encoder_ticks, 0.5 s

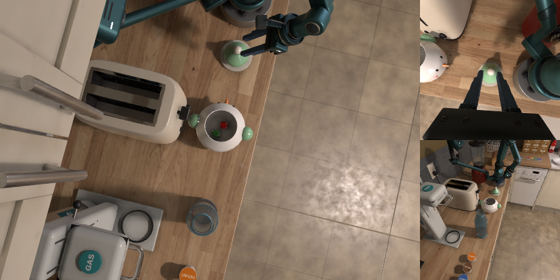R joints -12 8 131 -22 69 -26, 136 -92 111, -33 -42 -84, -77 63 -1, 30. Camera 355 -339 1019, -6 4 -100, 52 86 0
1917,2137,3536,1800,2832,1750,30

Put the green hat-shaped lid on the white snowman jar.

1915,2150,3545,1806,2821,1769,50
